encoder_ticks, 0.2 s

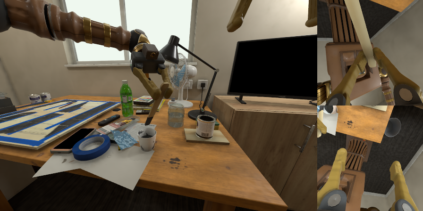R joints 168 -5 16 101 1 -66 16, 411 -127 347, 0 0 -100, 0 -100 0, 100. L joints 99 28 79 80 150 87 -96, 416 56 225, -62 -48 -62, 61 -79 0, 14. Torso joints 330. Camera 179 18 268, 94 18 -30, 19 -98 0
3958,1994,2225,3194,2059,1303,2228,100,3174,2371,2944,2961,3751,3042,959,14,330

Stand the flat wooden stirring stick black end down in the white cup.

3958,1994,2225,3194,2059,1303,2228,100,3154,2375,2956,2940,3754,3063,945,6,330
